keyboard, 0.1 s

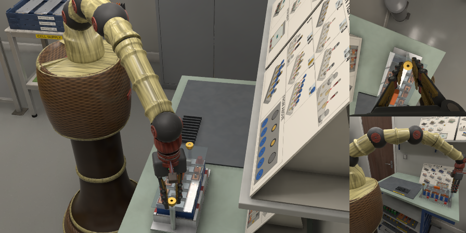R -53 984 909, 0 100 0, -98 0 -18, 25. Base. Camera 1136, -3 59 80, 100 4 0

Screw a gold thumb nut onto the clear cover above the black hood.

> f1 w1 x10
